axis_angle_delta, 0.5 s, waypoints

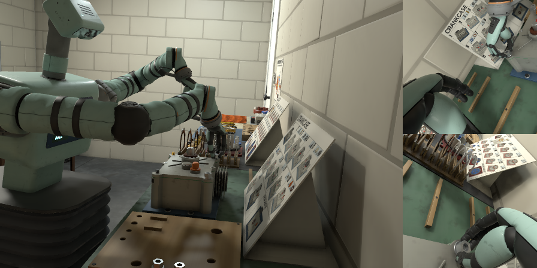R 497 191 979, 0 -2 -100, 36 93 -2, 11, tips 11 27 104, 18 52 105, 3 51 105. L 365 360 1093, 0 0 -100, -98 19 0, 66, tips 13 0 105, 20 -79 106, 5 -78 105. Camera 741 -872 1241, -26 95 -18, 96 28 6

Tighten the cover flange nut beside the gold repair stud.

right position: 0.0 0.3 -0.1; rotation: 0.01 -0.01 -1.00 63.7; gripper: 0.0; thumb: 0.3 0.9 -0.2; index: 0.0 -0.7 -0.2; middle: 0.0 -0.5 -0.2
left position: 0.0 0.1 0.0; gripper: 6.6; thumb: 0.0 0.0 0.0; index: 0.0 0.0 0.0; middle: 0.1 0.0 0.0
